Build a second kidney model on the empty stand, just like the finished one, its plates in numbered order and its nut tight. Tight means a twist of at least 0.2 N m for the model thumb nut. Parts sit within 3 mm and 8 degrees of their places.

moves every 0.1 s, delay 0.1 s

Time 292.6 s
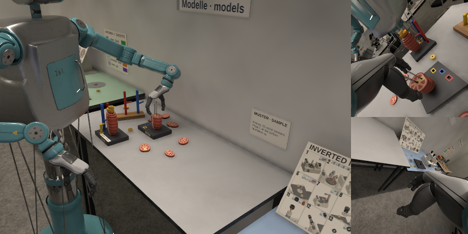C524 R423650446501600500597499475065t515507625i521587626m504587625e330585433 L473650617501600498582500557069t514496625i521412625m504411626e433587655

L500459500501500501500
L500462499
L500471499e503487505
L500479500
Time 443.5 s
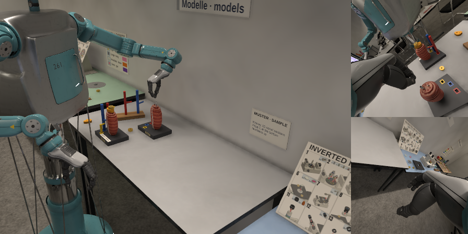C524 R423644446501600500597499475065t515507625i521587626m504587625e328586438 L471631614494600500577504564000t515458623i521450625m504451624e433579656

L479501513500499499500t501507501i500493500m500491501
L472502516t501504501i500496500m500495501
L466503520500500499500t500508500i500492500m500492500
L462504522500500499500t500503500i500497500m500497500
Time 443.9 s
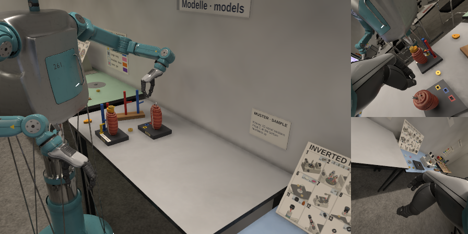C524 R423644446501600500597499475065t515507625i521587626m504587625e328586438 L459632621496600501577503564004t515463624i521444625m504443625e423576668

L460503523499500499500t500507500i500493500m500493500
L460502522499500499500t500503500i500498500m500498500
L460501522500500499500t500507500i500493500m500493500
L459501523500500499500t500502500i500498500m500498500
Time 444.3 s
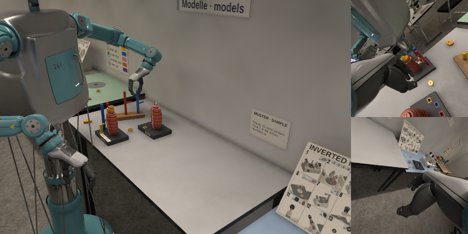C524 R423644446501600500597499475065t515507625i521587626m504587625e328586438 L442633631498600501577501564016t515469624i521438625m504438625e410564681

L459502523499500499500t500507500i500493500m500493500
L459504522499499499500t500502500i500498500m500498500
L459507519t500507500i500493500m500493500
L459510515t500502500i500498500m500498500
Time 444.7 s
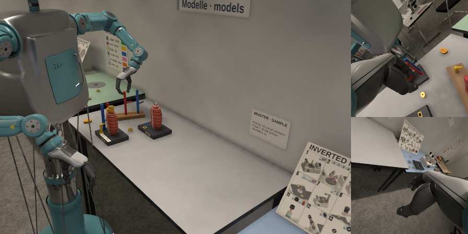C524 R423644446501600500597499475065t515507625i521587626m504587625e328586438 L425635640500600500576500565027t515474624i521432625m504432625e402544686

L460514511500500500500t500507500i500493500m500493500
L460518509t500502500i500498500m500498500
L461521509t500507500i500493500m500493500
L461522508500499500500t500502500i500498500m500498500
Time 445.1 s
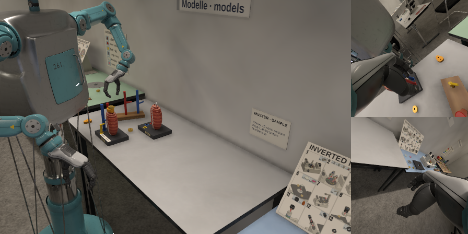C524 R423644446501600500597499475065t515507625i521587626m504587625e328586438 L408643644500600500576500565038t515479624i521427625m504426625e401537686

L461523508t500507500i500493500m500494500
L461522507t500502500i500498500m500499500
L461521507t500507500i500494500m500494500
L461521507t501502500i500499500m500498500
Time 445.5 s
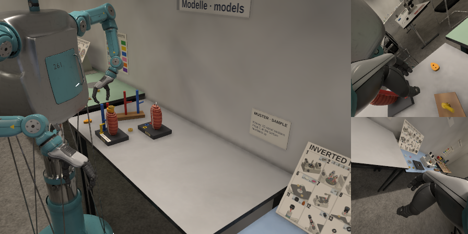C524 R423644446501600500597499475065t515507625i521587626m504587625e328586438 L391652647500600500575500566048t515484624i521421625m504421625e401539687

L461522507t501506500i500495500m500494500
L461523506500499500500t500502500i500498500m500498500
L466525505t500505500i500495500m500496500
L472526504i500497500
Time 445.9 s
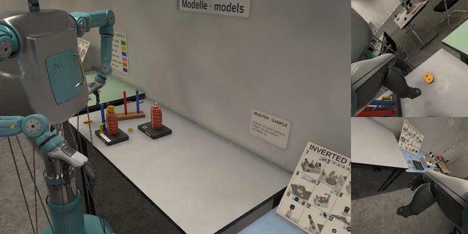C524 R423644446501600500597499475065t515507625i521587626m504587625e328586438 L375662650501600500575500567057t515489624i521417625m504417625e399547687

L480526502500500501500
L488525500
L493522499
L495517500
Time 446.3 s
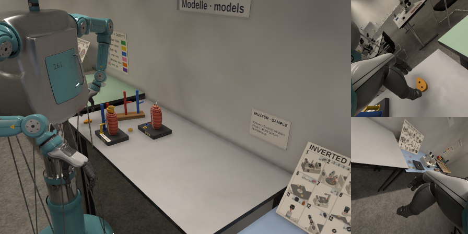C524 R423644446501600500597499475065t515507625i521587626m504587625e328586438 L369673650500600500575500567061t515491624i521415625m504415625e396558687

L497511501
L499507500
L500503500
hold
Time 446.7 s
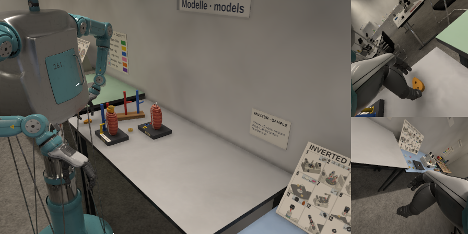C524 R423644446501600500597499475065t515507625i521587626m504587625e328586438 L368676650500600500575500567061t515491624i521415625m504415625e396562687

hold
L502505500500504500500t500499500i500501500m500501500
L503510500500508500500
L503512499500506500500
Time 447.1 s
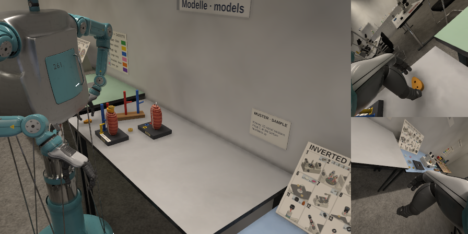C524 R423644446501600500597499475065t515507625i521587626m504587625e328586438 L369678650500600500578500562060t515491624i521416625m504416625e395564686

L502512500
L501511500
L500509500
L500506500
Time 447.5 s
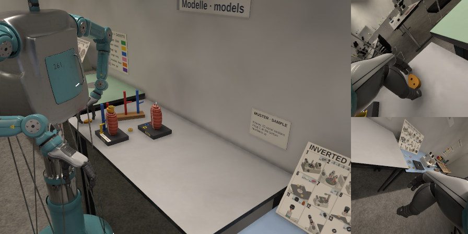C524 R423644446501600500597499475065t515507625i521587626m504587625e328586438 L369683650500600500579500561060t515491624i521416625m504416625e395568685

L500504500
L500502499
L500502499
hold
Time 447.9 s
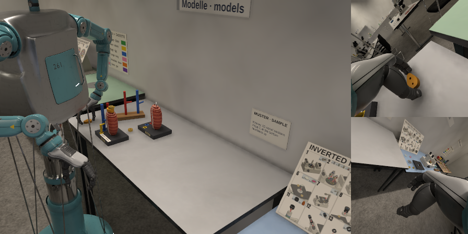C524 R423644446501600500597499475065t515507625i521587626m504587625e328586438 L369684650500600500579500561060t515491624i521416625m504416625e394569685

Lm500499500
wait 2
Lt500495500i500505500m500504500
hold
Lm500505500
Lt500495500i500505500m500505500
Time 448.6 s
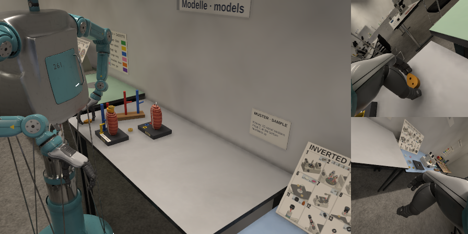C524 R423644446501600500597499475065t515507625i521587626m504587625e328586438 L369684650500600500579500561055t515489624i521419625m504420625e394569685

Lt500495500i500505500m500505500
Lt500495500i500505500m500504500
L501502500t500495500i500505500m500504500
Lt500495500i500505500m500504500
